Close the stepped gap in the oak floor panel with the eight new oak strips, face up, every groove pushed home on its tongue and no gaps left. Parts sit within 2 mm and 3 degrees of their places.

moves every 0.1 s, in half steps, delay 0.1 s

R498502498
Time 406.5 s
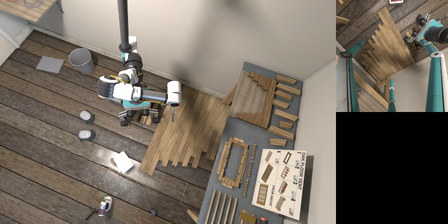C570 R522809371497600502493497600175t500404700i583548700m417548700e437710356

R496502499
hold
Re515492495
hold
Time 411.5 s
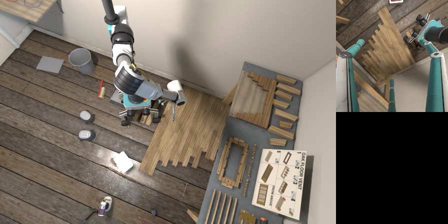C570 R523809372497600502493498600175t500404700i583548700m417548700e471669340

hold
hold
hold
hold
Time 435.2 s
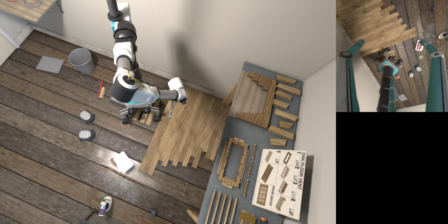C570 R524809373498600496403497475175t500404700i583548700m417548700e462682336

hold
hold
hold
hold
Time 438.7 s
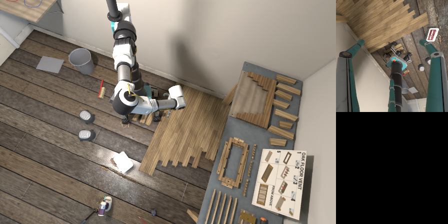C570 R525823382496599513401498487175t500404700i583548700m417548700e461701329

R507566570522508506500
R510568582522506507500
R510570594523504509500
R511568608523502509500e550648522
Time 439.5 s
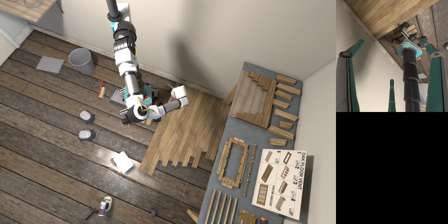C570 R529845418487592538401490490175t500404700i583548700m417548700e472742331

R507542662516486509500e598618583
R502534669514484507500e605608596
R497526675512480508500e609596607
R492518678510478506500e614584620
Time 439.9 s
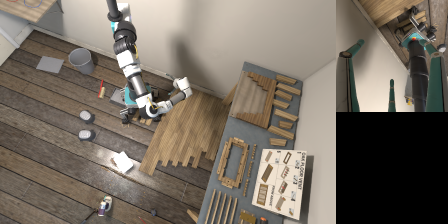C570 R529851447478587545403486480175t500404700i583548700m417548700e485761343

R487510677507474505500e616570630
R481502674505472503500e615556641
R476496669502472500500e614540647
R470492664499470496500e609526654
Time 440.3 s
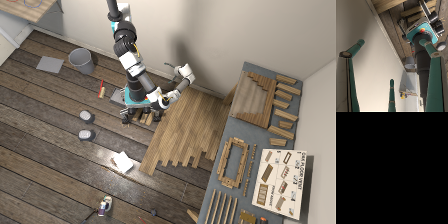C570 R527852478468584544408484465175t500404700i583548700m417548700e502773362

R466490655497470495500e605512661
R464486645494468493500e597498665
R462486633492468490500e588486667
R460484625491468486500e580476669
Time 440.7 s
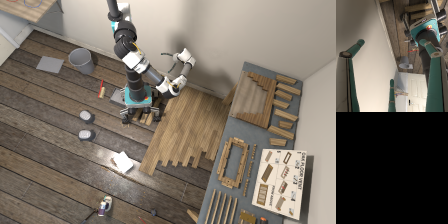C570 R521851504463586536415485449175t500404700i583548700m417548700e519776385

R457486614488470484500e569468667
R459484601488470482500e558460663
R460486591487472480500e545454660
R465486581487474478500e534452654
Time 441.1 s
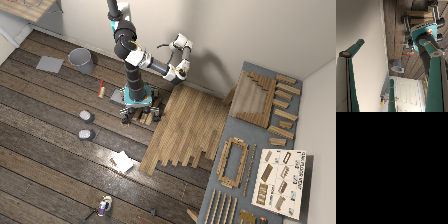C570 R515848523466591523425488435175t500404700i583548700m417548700e531771409

R467488573487476478500e525450650
R471490564487476476500e516448640
R475492555487478476500e507448636
R478492548487480476500e499450625
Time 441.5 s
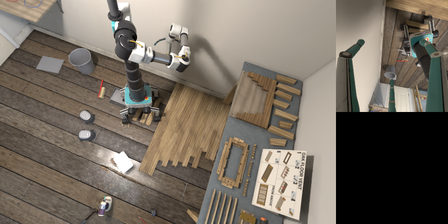C570 R511847534475596511434492425175t500404700i583548700m417548700e536763431

R482492541489482478500e493454616
R485494534489484480500e488458605
R488494529491486479500e484462596
R489494525492488481500e482468586
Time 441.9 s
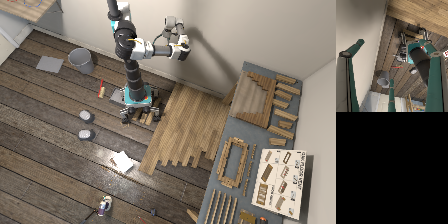C570 R509846541487599502442494419175t500404700i583548700m417548700e537754448

R490496521494490483500e480472578
R493498516495492485500e480478568
R494498511495494489500e480482560
R496498509496494491500
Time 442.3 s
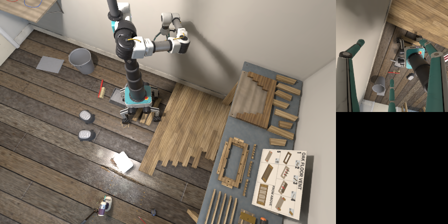C570 R509845544497600498446497416175t500404700i583548700m417548700e535748458

R497498505
hold
hold
hold
hold
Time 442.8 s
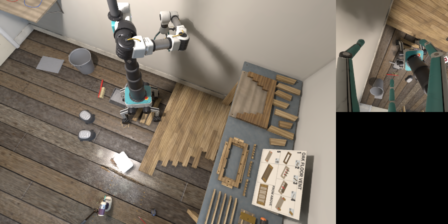C570 R509845546500600496448497415175t500404700i583548700m417548700e534746462

hold
hold
R498500498
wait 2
B499499505
B495494519
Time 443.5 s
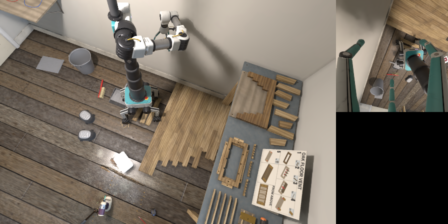C570 R509844546500600496448497415175t500404700i583548700m417548700e534746462

B491488538
B488483553
B488480563
B489481558
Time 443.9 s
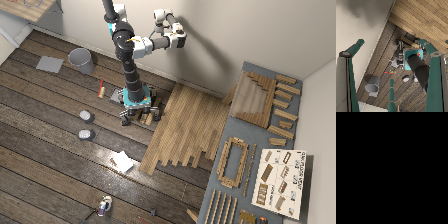C570 R497844549500600496458497409175t500404700i583548700m417548700e531746467

R497498486502500498500 B491484546
B496488530
B501491519
B505490522
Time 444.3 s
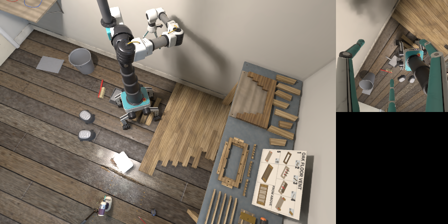C570 R484844547502600497467498405175t500404700i583548700m417548700e527745472

R489506515 B508486537
B511481553
B511477561
B510476565
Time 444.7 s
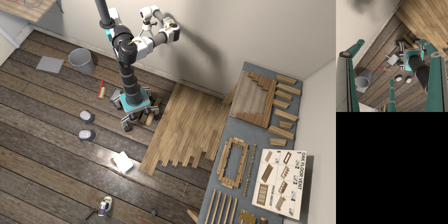C570 R471845553503600496479497402175t500404700i583548700m417548700e523746481

B510475565
B512474561
B513475548
B515478527
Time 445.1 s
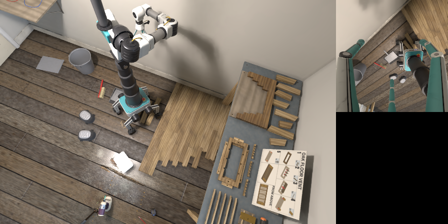C570 R457844552503600497496497400175t500404700i583548700m417548700e523745488

hold
hold
hold
hold
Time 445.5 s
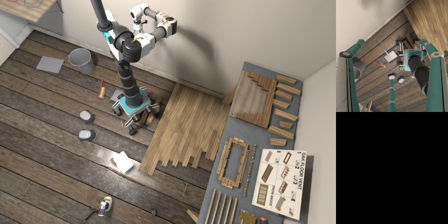C570 R455844553503600497499497400175t500404700i583548700m417548700e522745492

hold
hold
hold
hold
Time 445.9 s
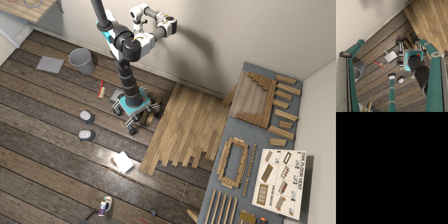C570 R455844553503600497499497400175t500404700i583548700m417548700e522745492

R499498494 B503497502
B511490510
R500500498 B524477520
B533465526
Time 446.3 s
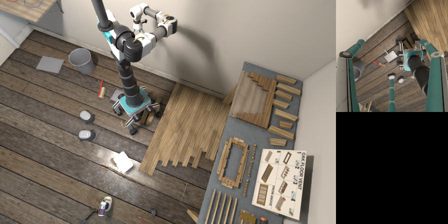C570 R453843554503600498501498400175t500404700i583548700m417548700e522745494

B542455526
B547449524
B545448512
B550446499
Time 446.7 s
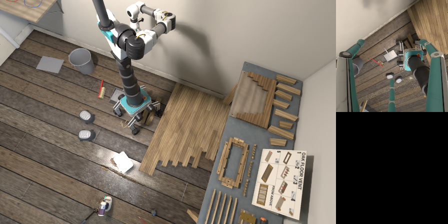C570 R448844556503600497508497400175t500404700i583548700m417548700e521745501

B564442491
B577438486
B582432483
B578427487
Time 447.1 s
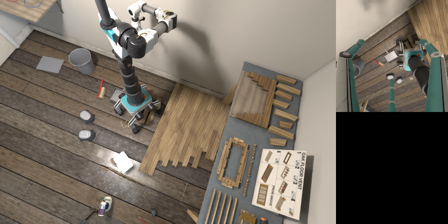C570 R452844560503600498506497400175t500404700i583548700m417548700e523745505

hold
B498499502
R508498492
hold
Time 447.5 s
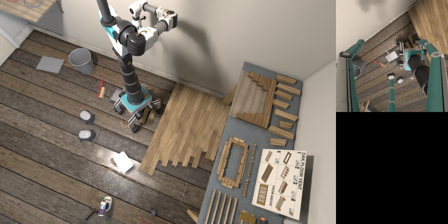C570 R450844562501600497506497400175t500404700i583548700m417548700e523745506

hold
hold
hold
hold
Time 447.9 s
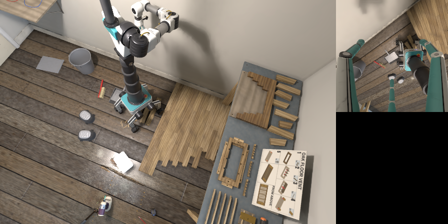C570 R454845564502600497503497400175t500404700i583548700m417548700e522745506

R505496487
hold
hold
R497498495 B500500500
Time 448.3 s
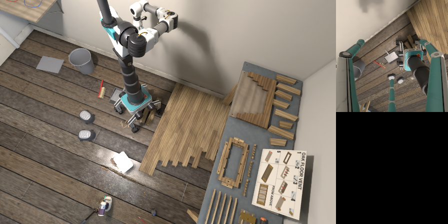C570 R453844562503600497504497400175t500404700i583548700m417548700e523745505

R501498494
hold
hold
hold
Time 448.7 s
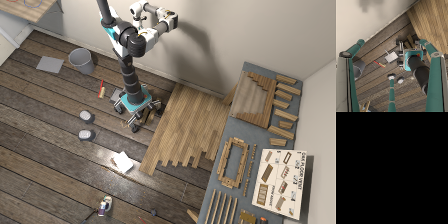C570 R453844562503600497504497400175t500404700i583548700m417548700e523745505

hold
B499501501
B497502501
B495502502
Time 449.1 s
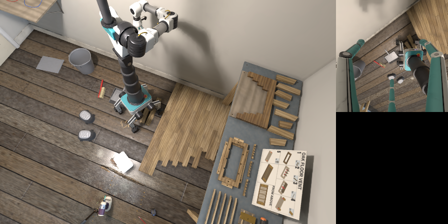C570 R453844562503600497504497400175t500404700i583548700m417548700e523745505

B495502502
R496500499 B500500498
R494500501 B495498486
B483495469
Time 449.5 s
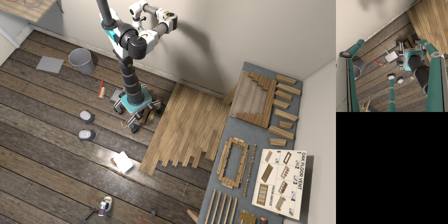C570 R452843560503600498504497400175t500404700i583548700m417548700e520745505

B469492452
B463491442
B462491441
B467494449
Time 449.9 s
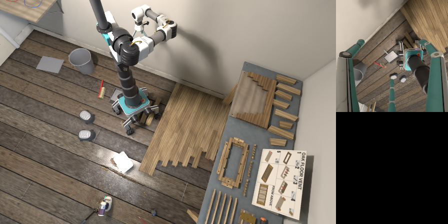C570 R459843546502600497490498401175t500404700i583548700m417548700e519745487

B477498466
B489502485
B496502495
B499500495
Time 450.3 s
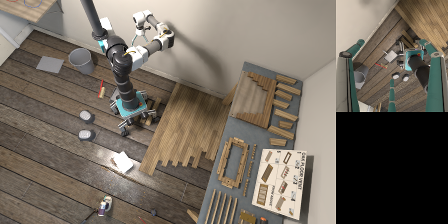C570 R460843538502600497482498402175t500404700i583548700m417548700e512746473

B499497490
B498495486
B497495484
B497495484
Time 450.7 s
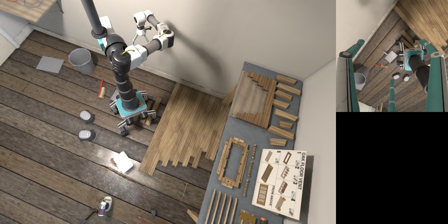C570 R463844538502600497479497402175t500404700i583548700m417548700e512746470

B498496486
B498497489
B499499492
hold
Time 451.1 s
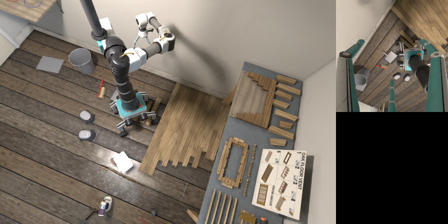C570 R466844533502600497475497403175t500404700i583548700m417548700e513746464

hold
hold
hold
hold
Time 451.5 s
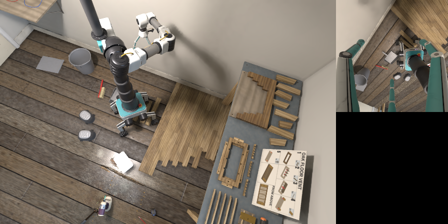C570 R466844534502600497475497403175t500404700i583548700m417548700e513746464

hold
hold
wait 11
B502499504
B506496517
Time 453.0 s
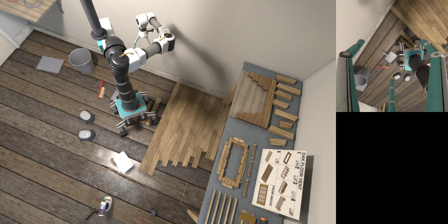C570 R466844534502600497475497403175t500404700i583548700m417548700e513746464

B513491535
B519487551
B525483562
B530477566
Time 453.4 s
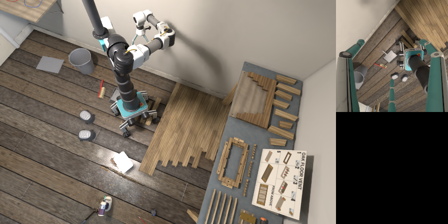C570 R459844540503600496486497401175t500404700i583548700m417548700e515746471

B535471569
B539466565
B540463549
B537461529
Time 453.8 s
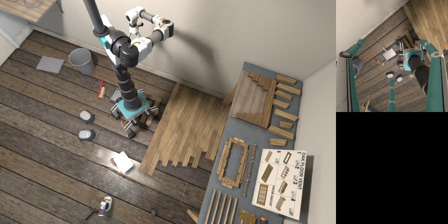C570 R446843543503600497503497400175t500404700i583548700m417548700e517745485

hold
hold
hold
hold
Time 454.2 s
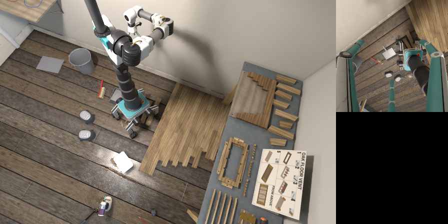C570 R444843544503600498507497400175t500404700i583548700m417548700e517745489

hold
hold
hold
hold
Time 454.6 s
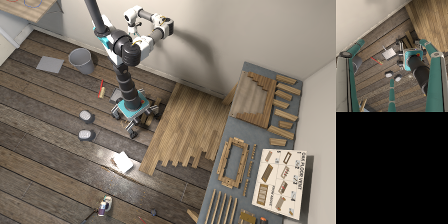C570 R444843544503600498507497400175t500404700i583548700m417548700e517745489

R503500495 B500500500
R507504492500502500500
R513512493500504500500
R511526495500508500500
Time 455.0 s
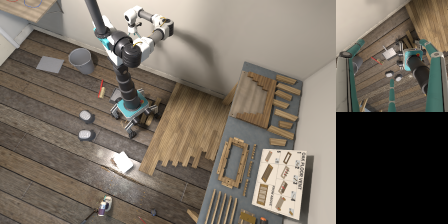C570 R444843544503600498506498400175t500404700i583548700m417548700e514745490

R550544485500512500500
R556554467500518500500
R575564449500522500500
R593576437500526502500
